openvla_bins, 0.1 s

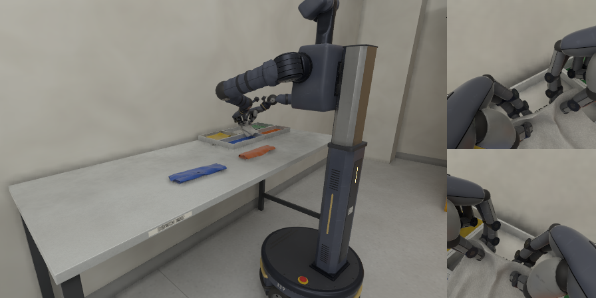R 178 -184 1737, -33 94 3, -81 -30 51, 1, tips 17 40 123, 23 56 125, 6 55 124, -10 43 56, -22 42 51. L 130 -169 1693, 23 77 59, 61 36 -70, 0, tips 16 -40 123, 24 -56 125, 6 -55 125, -10 -43 56, -22 -42 51. Base. Camera 1211, 0 -96 -29

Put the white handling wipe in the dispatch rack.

125 130 132 128 128 128 0 128 128 128 128 128 128 128 128 128 128 128 128 128 128 128 125 130 131 127 128 127 0 128 128 128 128 128 128 128 128 128 128 128 128 128 128 128 128 128 128
